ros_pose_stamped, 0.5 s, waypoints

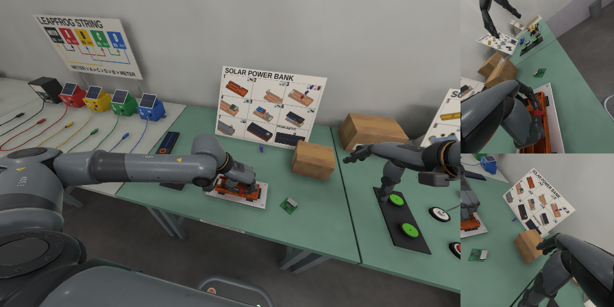R 436 -270 183, 0 0 -100, 94 34 0, 96, tips 17 -13 122, 29 106 123, 6 107 125, -18 107 121. L 418 39 27, 0 0 -100, -28 96 0, 1, tips 17 -33 107, 25 -57 109, 6 -45 63, -13 -42 57. Base. Camera 128 17 533, 66 14 -74, 21 -98 0
right_pose: {position: {x: 0.4363, y: -0.2701, z: 0.1829}, orientation: {x: 0.574, y: 0.819, z: 0.000, w: 0.000}}
right_gripper: {position: 0.0960}
right_thumb: {thumb_x: 0.0169, thumb_y: -0.0126, thumb_z: 0.1220}
right_index: {index_x: 0.0291, index_y: 0.1060, index_z: 0.1235}
right_middle: {middle_x: 0.0056, middle_y: 0.1069, middle_z: 0.1246}
right_ring: {ring_x: -0.0180, ring_y: 0.1068, ring_z: 0.1211}
left_pose: {position: {x: 0.4179, y: 0.0393, z: 0.0270}, orientation: {x: 0.141, y: -0.990, z: -0.001, w: 0.002}}
left_gripper: {position: 0.0010}
left_thumb: {thumb_x: 0.0173, thumb_y: -0.0333, thumb_z: 0.1069}
left_index: {index_x: 0.0248, index_y: -0.0565, index_z: 0.1086}
left_middle: {middle_x: 0.0056, middle_y: -0.0451, middle_z: 0.0634}
left_ring: {ring_x: -0.0135, ring_y: -0.0421, ring_z: 0.0566}
base: {forward: 0.0000, left: 0.0000, turn_left: 0.000}

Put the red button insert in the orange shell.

right_thumb: {thumb_x: 0.0168, thumb_y: -0.0126, thumb_z: 0.1220}
left_pose: {position: {x: 0.4171, y: 0.0390, z: 0.0238}, orientation: {x: 0.141, y: -0.990, z: -0.001, w: 0.002}}
left_gripper: {position: 0.0005}
left_thumb: {thumb_x: 0.0183, thumb_y: -0.0377, thumb_z: 0.1054}
left_index: {index_x: 0.0248, index_y: -0.0518, index_z: 0.1062}
left_middle: {middle_x: 0.0056, middle_y: -0.0451, middle_z: 0.0633}
left_ring: {ring_x: -0.0133, ring_y: -0.0414, ring_z: 0.0570}
